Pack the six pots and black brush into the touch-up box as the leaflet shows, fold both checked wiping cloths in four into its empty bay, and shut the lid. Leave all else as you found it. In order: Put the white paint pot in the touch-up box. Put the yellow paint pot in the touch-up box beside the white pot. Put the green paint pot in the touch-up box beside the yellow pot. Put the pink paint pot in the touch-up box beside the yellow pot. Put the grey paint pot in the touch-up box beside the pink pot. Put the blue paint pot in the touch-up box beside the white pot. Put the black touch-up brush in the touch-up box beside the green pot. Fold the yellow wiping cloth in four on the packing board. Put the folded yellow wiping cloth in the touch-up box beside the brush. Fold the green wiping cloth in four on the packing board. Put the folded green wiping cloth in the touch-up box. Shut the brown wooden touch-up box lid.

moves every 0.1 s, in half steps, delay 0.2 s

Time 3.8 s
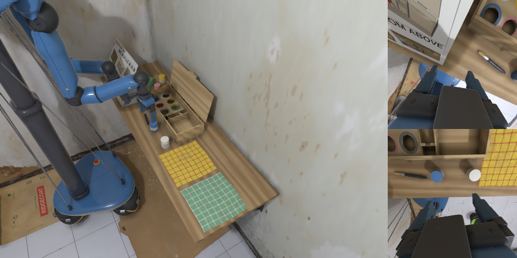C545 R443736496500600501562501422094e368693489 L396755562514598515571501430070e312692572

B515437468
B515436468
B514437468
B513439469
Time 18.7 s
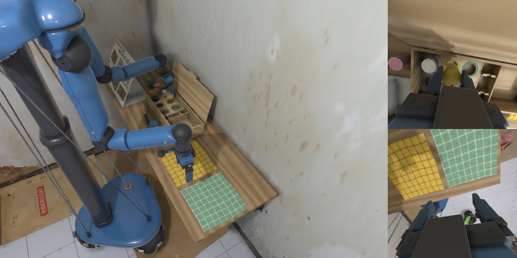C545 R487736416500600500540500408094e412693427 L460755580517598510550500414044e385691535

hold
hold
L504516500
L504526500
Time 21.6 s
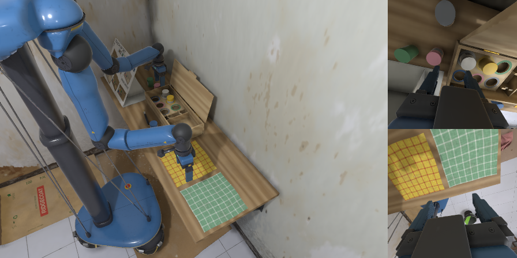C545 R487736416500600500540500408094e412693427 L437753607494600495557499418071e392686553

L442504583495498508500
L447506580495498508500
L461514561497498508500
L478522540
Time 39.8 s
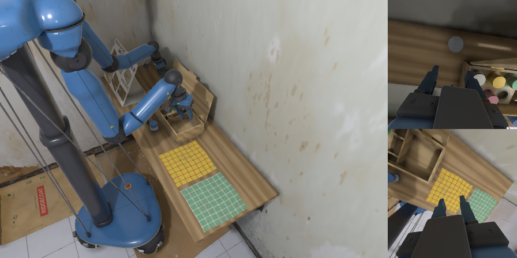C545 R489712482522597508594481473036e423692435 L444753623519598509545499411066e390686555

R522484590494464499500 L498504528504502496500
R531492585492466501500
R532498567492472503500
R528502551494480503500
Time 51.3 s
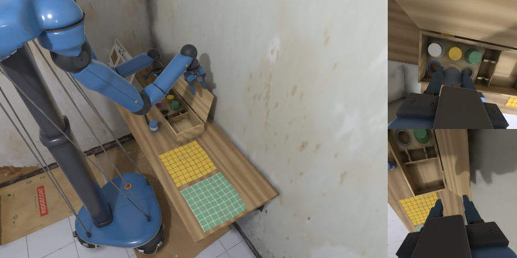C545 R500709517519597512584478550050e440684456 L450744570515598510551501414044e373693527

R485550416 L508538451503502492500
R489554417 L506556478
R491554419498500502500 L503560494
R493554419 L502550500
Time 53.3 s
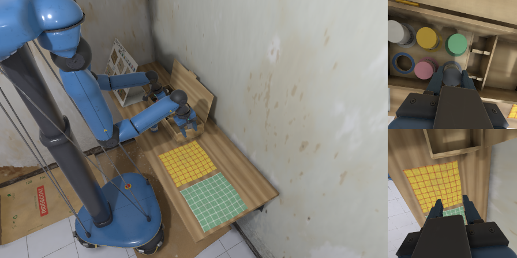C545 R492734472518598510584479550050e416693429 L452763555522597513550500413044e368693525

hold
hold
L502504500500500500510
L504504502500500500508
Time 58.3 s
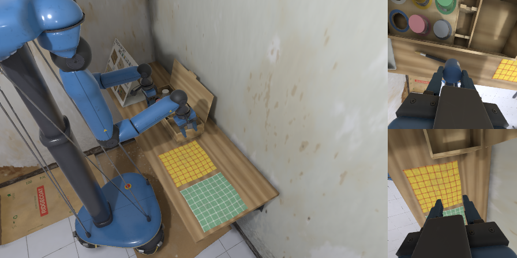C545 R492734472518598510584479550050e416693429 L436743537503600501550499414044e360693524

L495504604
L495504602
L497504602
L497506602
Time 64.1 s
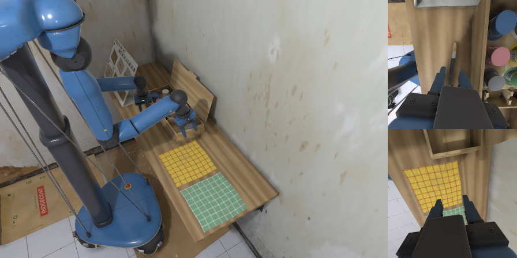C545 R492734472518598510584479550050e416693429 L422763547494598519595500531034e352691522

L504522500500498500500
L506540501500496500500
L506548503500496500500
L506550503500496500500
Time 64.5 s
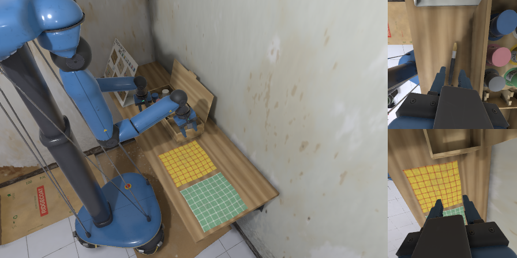C545 R492734472518598510584479550050e416693429 L422766547493598519595500532034e353692522

L504548500500496500500
L504542500500496500467
L504528500
L504512500
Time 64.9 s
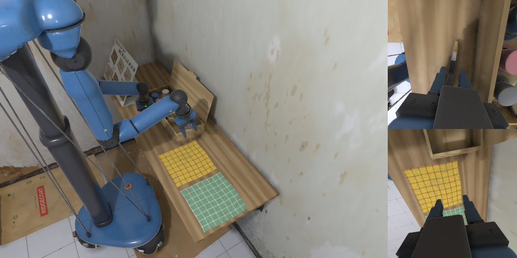C545 R492734472518598510584479550050e416693429 L423776547493598519594500535034e357692523

hold
L502504500
hold
hold
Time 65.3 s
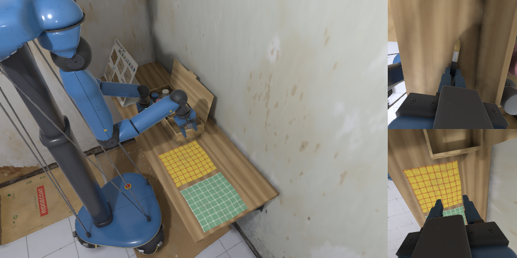C545 R492734472518598510584479550050e416693429 L423778547493598519593500536012e357692523

hold
hold
L502484502500502500500
L502462502500504500500
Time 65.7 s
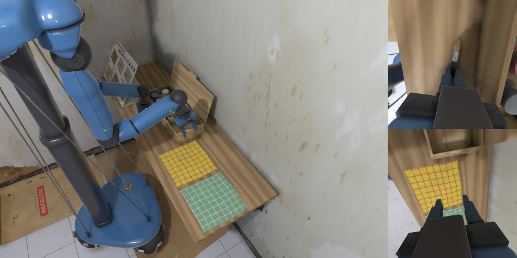C545 R492734472518598510584479550050e416693429 L423778547493598519593500536012e357692523

L502454500500516500500
L502454500500528500500
L504454502500532500500
L506454503500534502500
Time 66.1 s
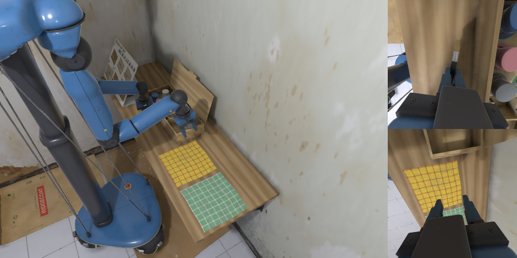C545 R492734472518598510584479550050e416693429 L423769547495598519596500527012e353692522

L510458501500534502500
L516466499500534500500
L526474498500534500500
L534480497500534500500
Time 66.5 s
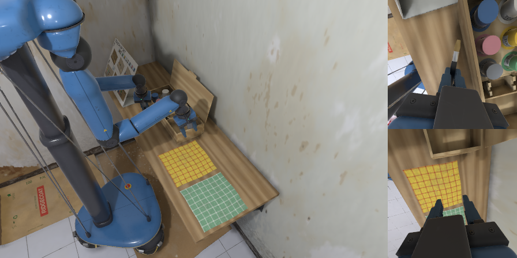C545 R492734472518598510584479550050e416693429 L424758548500598520600500501013e350691521

L542490498500534500500
L549498496500534500500
L554500497500534500500
L554502497500534500500
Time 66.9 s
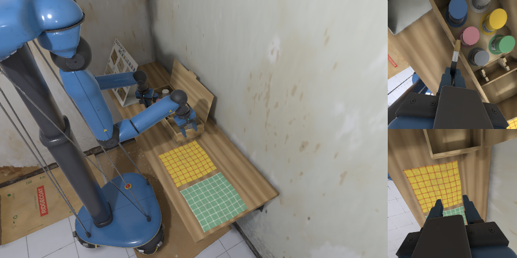C545 R492734472518598510584479550050e416693429 L432754547505598519597500475013e354692523

L557504495500534500500
L557504495500534500500
L557504495500534500500
L555504495500534500500
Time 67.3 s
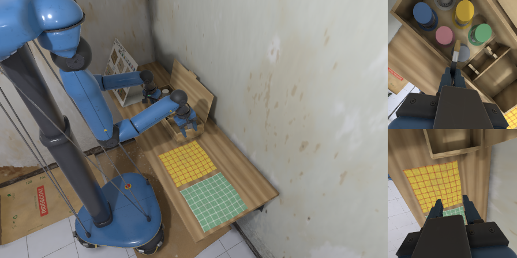C545 R492734472518598510584479550050e416693429 L444754546510598518587500450013e363693524

L555504495500536500500
L557504495498536500500
L557504495498534500500
R504504500500500502500 L553506497500532500500
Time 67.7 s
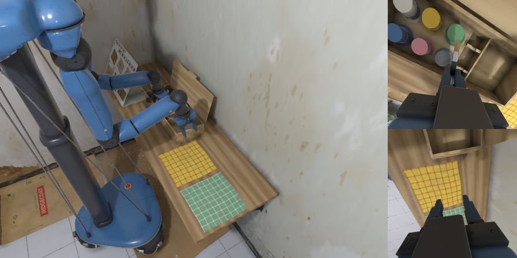C545 R492734472518598510584479550050e416693429 L456754544514598514570500428013e373693526

L543518496500526500500
L530534497500518500500
L516544499
L506544501
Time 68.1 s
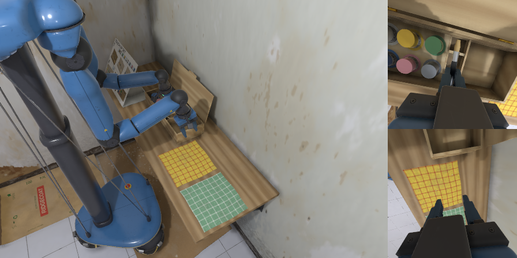C545 R492734472517598510584480550050e417693429 L466756543517598510552500415013e381692527

L502530500
hold
hold
hold
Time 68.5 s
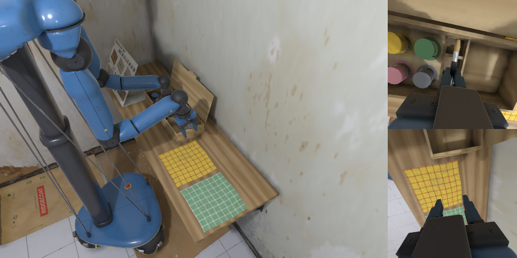C545 R492734472517598510584480550050e417693429 L467763543517598510551500414013e382692527

L504518502
L504530502
R502504502 L502530502
L502526500
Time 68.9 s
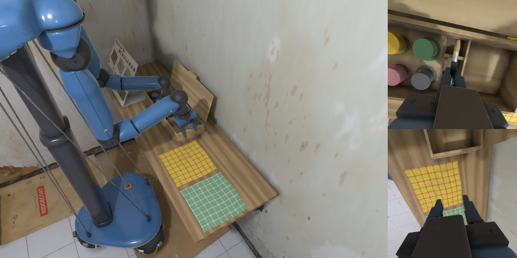C545 R492734472517598510584480550050e417693429 L467766543517598510551500414013e383692527

L502518500
L504508500
hold
hold
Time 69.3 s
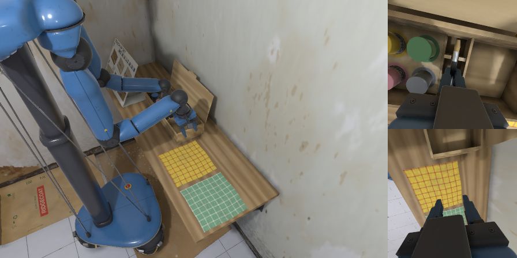C545 R492734472517598510584480550050e417693429 L467769543517598510551500414013e383692527

L502504500500502500511
hold
hold
hold
L504502502
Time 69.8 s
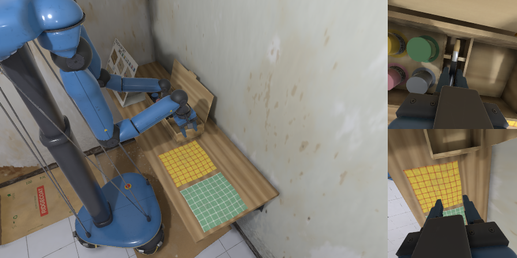C545 R492734472517598510584480550050e417693429 L467769543517598510550500413024e383692527

L504480502
L504458500
L502450500500508502500
L502452500502518504500
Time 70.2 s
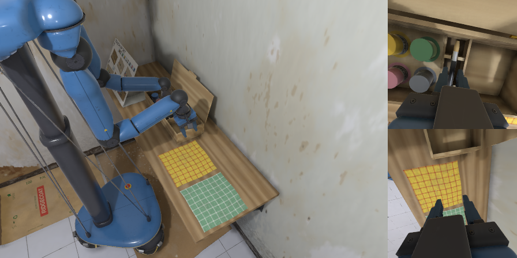C545 R492734472517598510584480550050e417693429 L467763543517598510550500413024e382692527

L502466500502528504500
R502504504 L502480500502534504527
R498508520498502502500 L502488502502536504500
R493510539498504504500 L501490506501536506500
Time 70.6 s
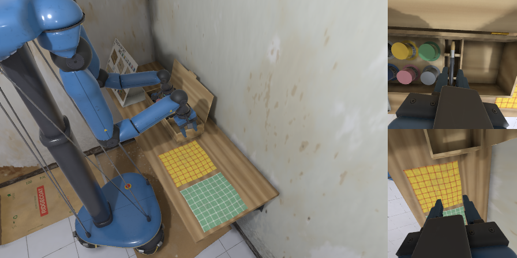C545 R492734472517598510584480550050e417693429 L466754543517598508532502405024e381692527

R485514561497504508500 L499490510501536506500
R477516576495506510500 L499492512500536504500
R477516584495508510500 L497494516500536504500
R474516588495508510500 L496492518501536506500
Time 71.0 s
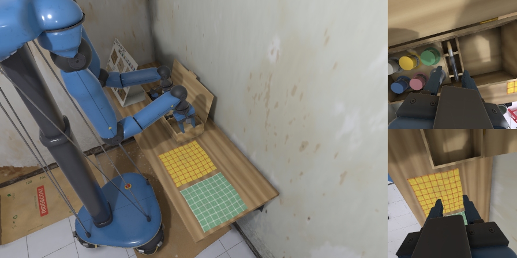C545 R488736485513599507587485547050e421692434 L466751545515599504504503400051e382692528

R474516590497508510500 L497492516501536506500
R476516588497506512500 L499494516502536504500
R477516584497506512500 L497494516502536504500
R479514580497506510500 L497494516502536504500
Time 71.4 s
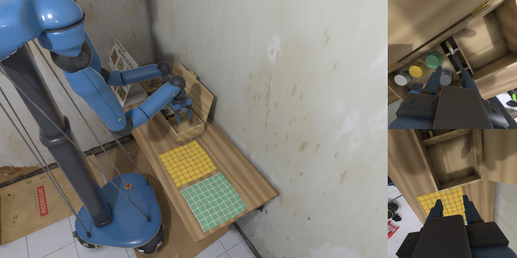C545 R481739504505600503590494543050e429690445 L464749548512599501476504403051e383692529

R482512565497506508500 L497494516501536506500
R488510547497504506500 L497494516503536506500
R496506526 L497494516502536504500
L497492516502536504500
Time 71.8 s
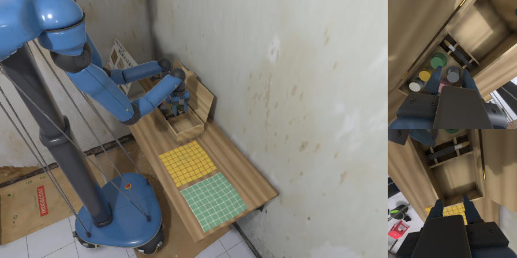C545 R477741518500600499592501539050e433686455 L463746552508600500449504414051e385692530

R502504500 L497492516502536504500
L497492516502536504500
L497492516501536506500
L496494518501536506500
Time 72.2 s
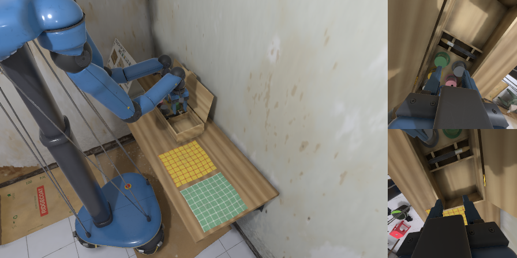C545 R477741519499600500592501539050e433686456 L461744555505600499427503432051e386691531

L496494518502534504500
L496494518502532504500
L499496514502526504500
L499498508502520502500
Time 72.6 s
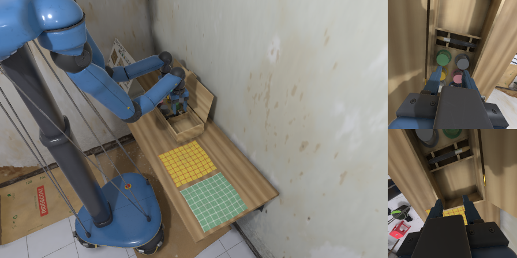C545 R477741519499600500592501539050e433686456 L460741559501600499412501453051e388691532

L500502504502510502500
L502504502
hold
hold
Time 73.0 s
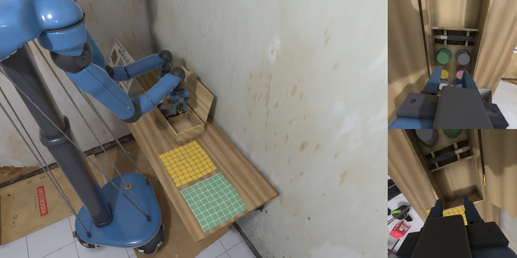C545 R477741519499600500592501539050e433686456 L459741560500600500408500462051e388691533

hold
B499496501
B498489502
B497482503
B496476504
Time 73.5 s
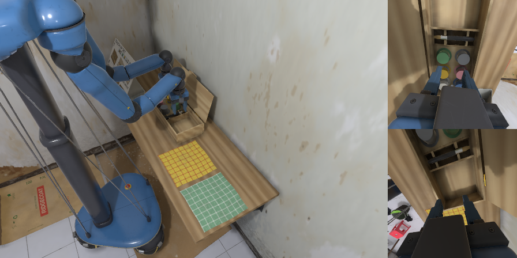C545 R477741518499600499592501539050e434686454 L459741559500600500408500461051e389691531

B495469506
B495463507
B494458507
B493454508
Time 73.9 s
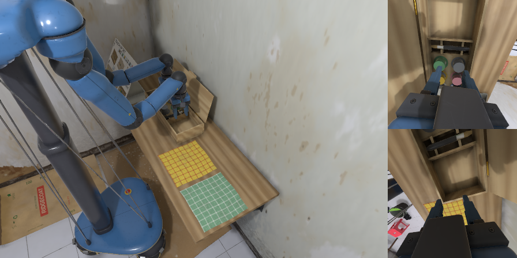C545 R479741506499600500591501541050e438686442 L461741547500600500409500460051e391691518

B492450510
B492448510
B492446510
B492445510
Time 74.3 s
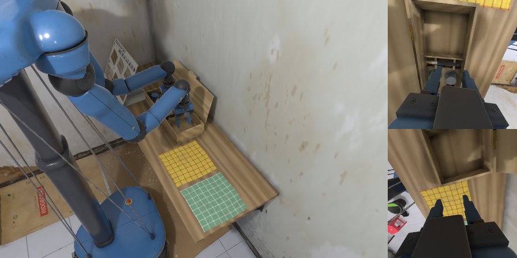C545 R484741488499600500590501543050e444686422 L465741528500600500410500457051e395691497

B491445510
B491447510
B492450509
B493453509
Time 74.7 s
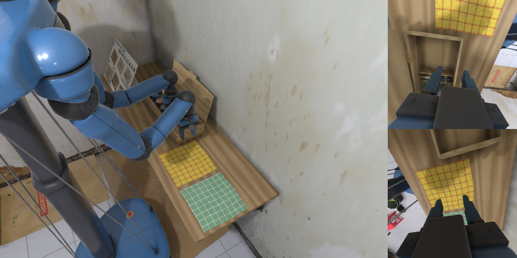C545 R490741467499600500589501546050e452686401 L470740507500600500411500454051e401691474

B494457508
B494461507
B495468506
B496474505
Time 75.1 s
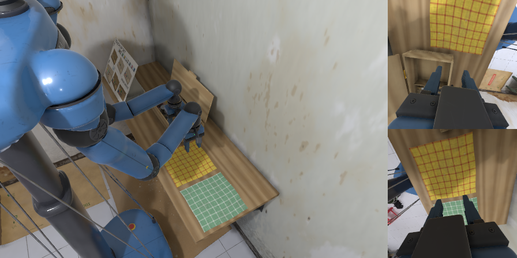C545 R497741449499600500588501548050e458686384 L476741488499600501412500452051e405691455

B496481504
B497487503
hold
hold
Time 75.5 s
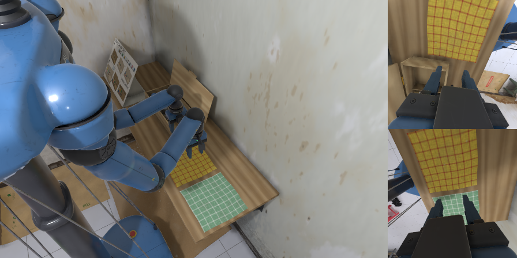C545 R497740443500600500587500549050e461686376 L475740482500600500413500451051e406691447

hold
hold
hold
hold
